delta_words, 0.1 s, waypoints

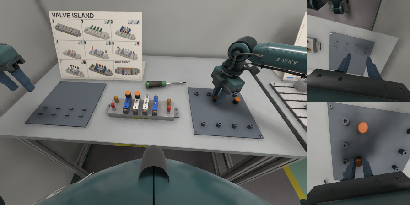R 265 395 383, 0 100 0, 27 0 -96, 21. L -410 268 307, 0 100 1, -100 0 7, 45. Base. Head 0 48. Camera 422, 0 74 67, 100 0 0

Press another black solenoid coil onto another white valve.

R left 13 up 51 near 1 tipaway 0 close 11 L right 0 B500500500 E498499
